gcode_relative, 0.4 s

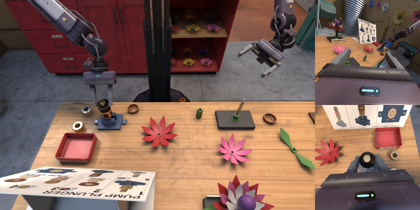R 449 -248 134, 62 -4 -78, -6 -100 0, 50. L 366 348 208, 55 -83 -7, -80 -55 26, 110. Base. Camera 927 -46 678, -64 1 -77, 6 100 -4

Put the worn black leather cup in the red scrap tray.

T1 G91 G1 X5.0 Y-4.2 Z64.2 A-0.3 B0.1 C-0.3 S45.4
T2 G91 G1 X-0.3 Y-0.3 Z0.2
